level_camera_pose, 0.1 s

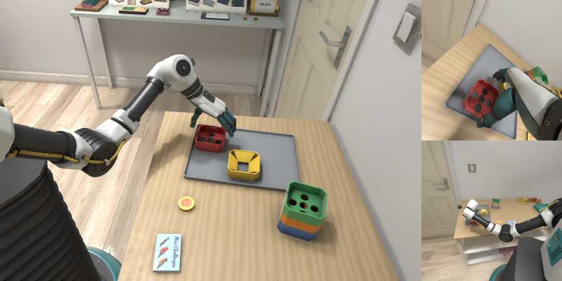R 30 562 707, 0 100 0, 99 0 -13, 96, tips 15 -15 121, 21 109 122, 4 110 124, -13 110 120, -28 108 100. Base. Camera 632, 3 66 75, 100 -4 0
R507640427500600500599500487096t500500500i500500500m500500500r500500500l500500500 B500500500

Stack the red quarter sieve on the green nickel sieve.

R507642427500600500599500487096t500499500r500499500
